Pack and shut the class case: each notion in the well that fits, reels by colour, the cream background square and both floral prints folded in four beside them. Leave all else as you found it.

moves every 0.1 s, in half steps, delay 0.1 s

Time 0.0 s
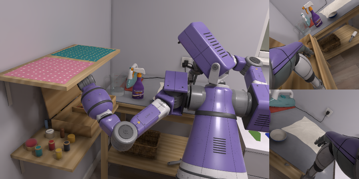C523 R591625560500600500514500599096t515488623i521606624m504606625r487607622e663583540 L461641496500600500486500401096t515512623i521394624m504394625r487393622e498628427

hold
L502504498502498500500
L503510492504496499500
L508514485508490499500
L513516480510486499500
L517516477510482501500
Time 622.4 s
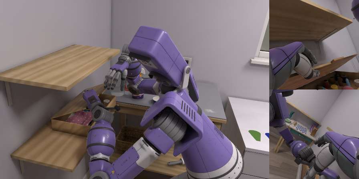C523 R486602485487591462463460416096t515488623i521606624m504606626r487607622e510630563 L452629509475551582551579466020t515471625i521436626m504436625r487436622e484660394

R502488502 L512508527498498502500e500508526
R503488504 L510510525497498505500e500508524
R503488504 L510508525t501497499e502508526
R503488504 L510508525498498502500
R505488503 L510508525497498505500
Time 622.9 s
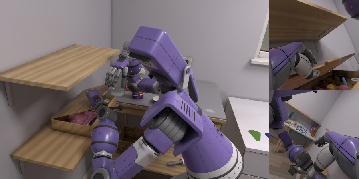C523 R487599486487591462463460416096t515488623i521606624m504606626r487607622e510628563 L455632515473552581549580465020t515471625i521436626m504436625r487436622e485663401

R505488503 L510508525t501498499
R503488504 L509506523499500504500
R503488506 L510508525498498502500
R505488505 L510510527497498505500
R505488505 L512510527497498505500
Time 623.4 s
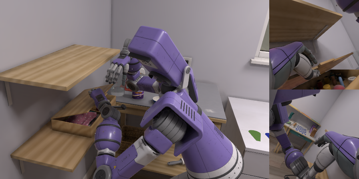C523 R488596487487591462463460416096t515488623i521606624m504606626r487607622e509625564 L457634522470553579547581464020t515470624i521436626m504436625r487436622e486666408

R503490506 L513508522497498505500
R503488506 L515508520497498505500t500499500
R503490504 L515508518
R502492502 L512506514498500502500
R502494502 L510504511498500502500
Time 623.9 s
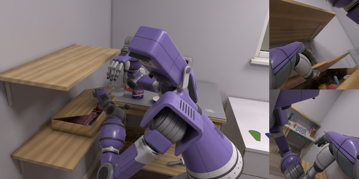C523 R489593488487591462463460416096t515488623i521606624m504606626r487607622e509623564 L461636527467554578544582463020t515471624i521436626m504436625r487436622e489668415

R500494502 L507504507498500502500
L505504503
Lt500499500
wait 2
L502500502
L506500501498500502500
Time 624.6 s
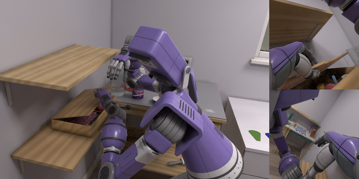C523 R489592489487591462463460416096t515488623i521606624m504606626r487607622e509622564 L462637529466554577543582462020t515470624i521436626m504436625r487436622e490669416

L510502499
L512504496498500502500
L512508496496500503500
L512508498497500505500e501500494
L512510498499500504500e503502493
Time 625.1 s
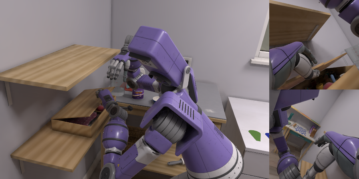C523 R489592489487591462463460416096t515488623i521606624m504606626r487607622e509622564 L465638528465554576541582461020t515471624i521436626m504436625r487436622e491670416

L514512498499500506500t499499500
L514514496499500506500
L512514496499502506500
L510516499501502506500
L508516499501500508500t500498500
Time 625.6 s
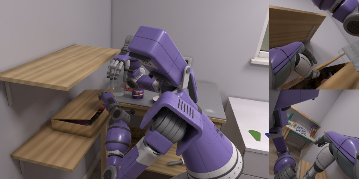C523 R489592489487591462463460416096t515488623i521606624m504606626r487607622e509622564 L468642528462553576537584460021t514471625i521436626m504436625r487436622e494671414

L508516499501500508500
L506516499499500508500t501498500
L504516499499500506500
L502514500501500506500
L502510500501500504500
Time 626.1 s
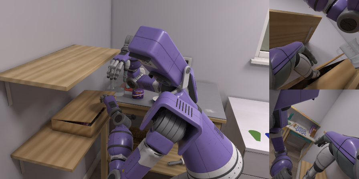C523 R489592489487591462463460416096t515488623i521606624m504606626r487607622e509622564 L469646527459550576531586460021t514471625i521436626m504436625r487436622e498674412

hold
Lt501497499
L500500500
hold
L500500500t501498499
L500502500
L502504500500500502500
L502504498
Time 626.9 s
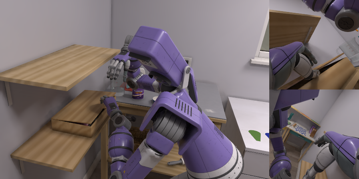C523 R489592489487591462463460416096t515488623i521606624m504606626r487607622e509622564 L469647527458549576529587460020t515470624i521436626m504436625r487436622e500675412

L502504498500500502500
L500506500500500502500
L500508500501500504500
L500506500
L500506500502500502500t500498500
